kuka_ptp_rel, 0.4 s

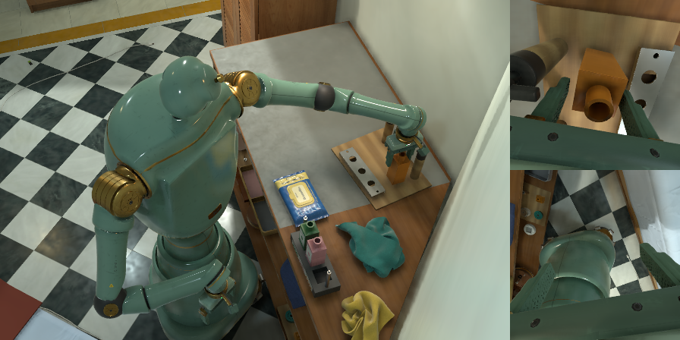R joints 19 36 -53 117 70 -115 96, 301 -170 764, 0 0 -100, 0 -100 0, 110. L joints 42 53 -17 63 94 -120 -3, 473 568 902, 0 0 -100, -53 -85 0, 64. Torso joints 354. Base. Camera 873 -654 2423, -39 46 -79, 77 63 -2

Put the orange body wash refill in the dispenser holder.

L: PTP_REL {A1 -0.27, A2 -0.29, A3 -0.05, A4 -0.46, A5 -0.71, A6 0.94, A7 -0.72}
